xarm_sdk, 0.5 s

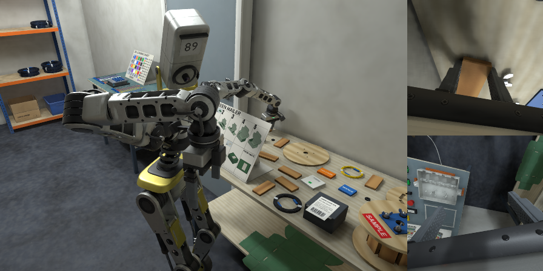R 349 -407 1207, 0 0 -100, 0 100 0, 110. L 218 756 814, -16 13 -98, -63 -78 0, 45. Base. Camera 592 -890 1620, -40 79 -46, 90 44 -2
right.set_servo_cartesian([349.2, -407.0, 1207.1, 180.0, 0.0, 180.0])
right.set_gripper_position(850)
left.set_servo_cartesian([217.8, 755.7, 813.8, -179.9, 11.8, -38.9])
left.set_gripper_position(350)
base.move(0.0, 0.0, 0.0)

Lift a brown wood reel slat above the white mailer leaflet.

right.set_servo_cartesian([349.2, -406.7, 1207.2, 180.0, 0.0, 180.0])
left.set_servo_cartesian([219.3, 750.9, 840.7, -179.8, 11.8, -38.9])
left.set_gripper_position(273)
